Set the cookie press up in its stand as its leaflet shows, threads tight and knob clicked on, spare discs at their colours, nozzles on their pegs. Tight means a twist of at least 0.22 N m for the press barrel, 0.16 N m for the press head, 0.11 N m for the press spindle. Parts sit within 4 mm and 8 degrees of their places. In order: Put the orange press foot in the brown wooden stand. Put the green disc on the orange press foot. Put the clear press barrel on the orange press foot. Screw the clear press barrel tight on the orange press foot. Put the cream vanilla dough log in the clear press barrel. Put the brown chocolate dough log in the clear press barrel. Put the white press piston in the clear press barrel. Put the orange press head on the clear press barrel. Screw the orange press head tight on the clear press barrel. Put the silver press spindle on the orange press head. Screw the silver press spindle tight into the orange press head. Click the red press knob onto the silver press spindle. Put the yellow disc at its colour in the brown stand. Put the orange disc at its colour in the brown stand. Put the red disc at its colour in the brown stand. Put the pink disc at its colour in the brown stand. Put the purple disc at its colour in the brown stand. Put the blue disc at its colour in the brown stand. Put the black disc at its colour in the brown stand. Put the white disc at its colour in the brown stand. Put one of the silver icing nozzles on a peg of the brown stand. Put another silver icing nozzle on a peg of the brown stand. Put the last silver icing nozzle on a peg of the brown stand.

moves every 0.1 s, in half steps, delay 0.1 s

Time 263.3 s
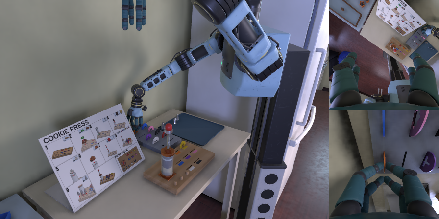C525 R457670558487598484580500440000t519494630i519507631m481505630r481494630e527576586 L474516443500600501502499600112t519566631i519434631m481434631r481566631e527497398

hold
R503478498e497484511
R505454497
R507428496
R515416490
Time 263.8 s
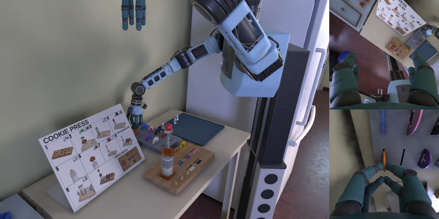C525 R457665558487598484580501440000t519495630i519507631m481504630r481495630e527574588 L474516443500600501502499600112t519566631i519434631m481434631r481566631e527497398

R535416473497500502500
R558428454493500504500
R581452437490500506500
R595474429486500508500
R600490423483500511500
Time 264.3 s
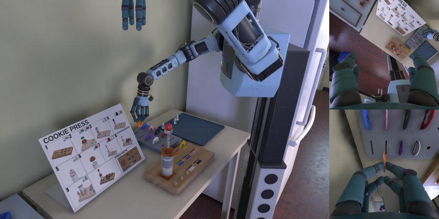C525 R468650549483597481579502439000t519495630i519507631m481504630r481495630e534567599 L474516443500600501502499600112t519566631i519434631m481434631r481566631e527497398

R603500419480500510500
R603506419482500509500
R601510420484500508500
R601512420490498506500
R603512419
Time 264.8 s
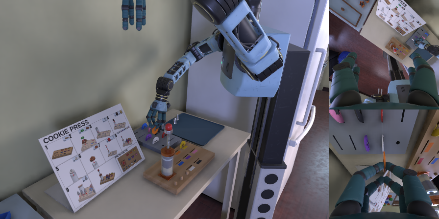C525 R489651532476592470579501439000t519495630i519507631m481504630r481495630e543568605 L474516443500600501502499600112t519566631i519434631m481434631r481566631e527497399

R599516421
R593522425497500499500
R581528433t500519489
R569532445
R550534459
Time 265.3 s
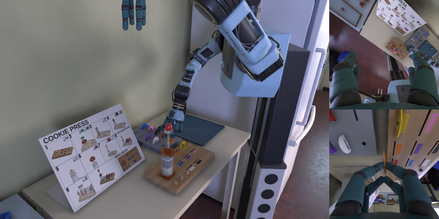C525 R509656516476592468580500439000t519495630i519507631m481504630r481495630e547577601 L474516443500600501502499600112t519566631i519434631m481434631r481566631e527497399

R533534474
R518524487
R507512496
hold
hold
